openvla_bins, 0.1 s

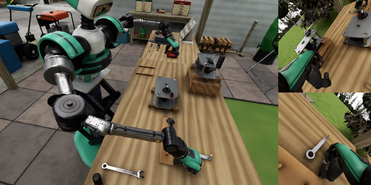R 196 307 595, -6 78 62, 100 8 -1, 15, tips 17 26 106, 17 68 108, 6 44 74, -10 40 66, -21 39 60. L 236 -267 1038, -5 78 62, -76 -43 49, 21, tips 17 -22 107, 17 -72 108, 6 -44 74, -10 -40 66, -22 -39 59. Base. Camera 1447, 5 -78 -62

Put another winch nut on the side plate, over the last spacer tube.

128 128 127 129 125 123 39 128 128 128 128 128 128 128 128 128 128 128 128 128 128 128 128 128 128 128 128 128 55 128 128 128 128 128 128 128 128 128 128 128 128 128 128 128 128 128 128
